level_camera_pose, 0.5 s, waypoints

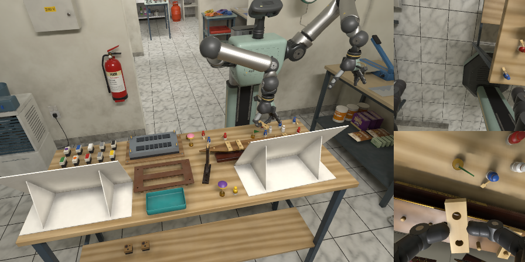R 316 729 1058, -2 100 -1, 87 2 50, 18, tips 0 -20 128, 23 91 138, 0 16 130, -23 92 138. L 749 584 1200, 0 100 0, -98 0 -20, 126, tips 0 76 145, 23 -102 129, 0 -74 147, -23 -102 129. Base. Camera 850, -2 58 81, 100 3 0
R579682514498600499587502550018t500500500i500500500m500500500r500500500 L687646550500600500402500480126t500500500i500500500m500500500r500500500 B500500500

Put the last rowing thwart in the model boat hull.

R594685504497600498598503521003t500503499m500496498 Li500499499r500499499
